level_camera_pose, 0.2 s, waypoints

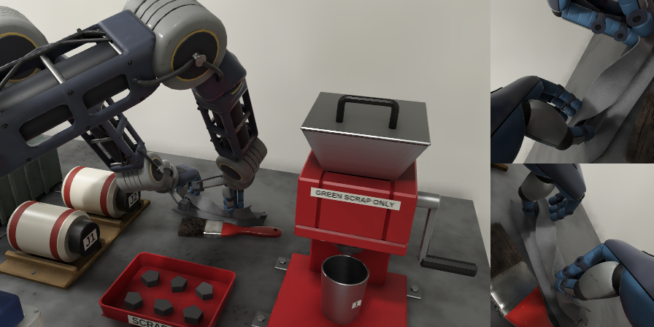R -28 535 852, 1 100 8, -13 -8 99, 0, tips 14 33 105, 20 41 105, 3 39 106, -10 38 102. L -124 546 910, 5 93 36, -49 34 -80, 26, tips 13 -20 105, 18 -58 106, 3 -59 106, -11 -59 103. Camera 580, 0 45 89, 100 -1 0
R493634463501600508487492599000t500500500i500500500m500500500r500500500 L469636477505593536451534420026t500500500i500500500m500500500r500500500

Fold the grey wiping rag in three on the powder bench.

R494633463501600506484494599000t500518493i497492497m501494497 L469637478504595530450528418032t500503500i500496499m499497500r501497500
